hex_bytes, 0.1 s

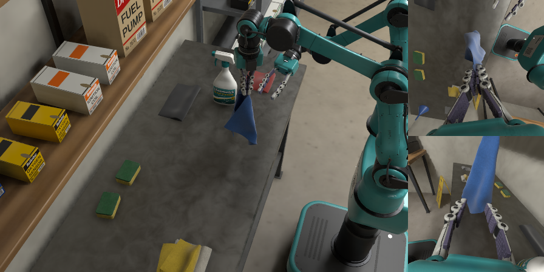R 219 1154 1244, -56 34 -75, -80 0 60, 46. L 118 999 1092, 0 100 0, 99 0 16, 2. Camera 1399, -2 75 66, 100 2 0

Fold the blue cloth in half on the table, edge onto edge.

7F87EE8077F37FF8049988087F87FB7FF7FF70DFFF
